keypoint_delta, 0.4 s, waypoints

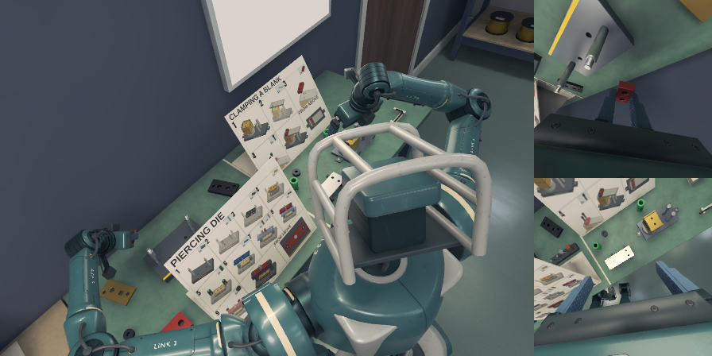R 147 675 708, -16 94 29, 87 0 50, 110. L -520 849 507, 3 82 58, -100 0 6, 24. Base. Camera 1814, -9 77 63, 99 12 0

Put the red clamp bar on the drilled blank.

R500500500 L621389483458500476410500499 B500500500
